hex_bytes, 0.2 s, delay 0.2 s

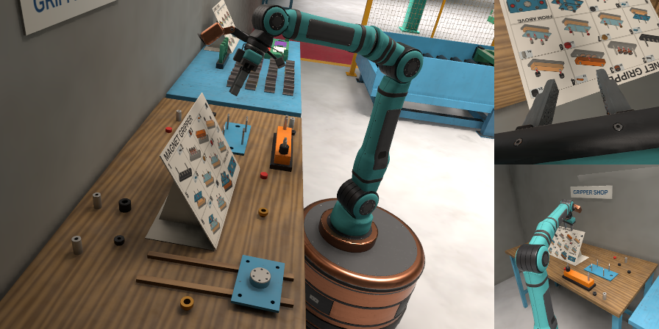R 9 427 1122, -37 88 -31, 9 -30 -95, 50. Base. Camera 745, 6 52 85, 99 -11 0

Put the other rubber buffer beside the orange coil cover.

7048598B06C882967C8B0800800800
